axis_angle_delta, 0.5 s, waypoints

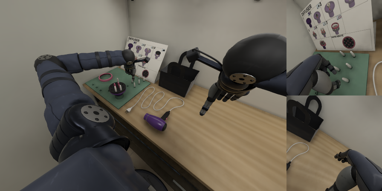R 435 76 235, 0 0 -100, 100 0 0, 96, tips 15 -12 123, 21 106 124, 4 106 125, -13 107 122, -28 104 102. L 434 555 100, 0 0 -100, -58 -81 0, 8, tips 15 -31 124, 15 -64 126, 6 -43 74, -10 -40 66, -21 -39 60. Base. Head 49 44. Camera 104 62 497, 47 54 -70, 76 -65 0

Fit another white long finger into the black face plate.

right position: 0.0 0.0 0.0
left position: 0.2 -0.2 -4.7; rotation: 0.31 -0.05 0.95 0.6; gripper: 0.7; thumb: 0.0 0.0 0.0; index: 0.0 0.0 0.0; middle: 0.0 0.0 -0.1; ring: 0.0 0.0 -0.1; little: 0.0 0.0 0.0
base: 0.0 0.0 0.0
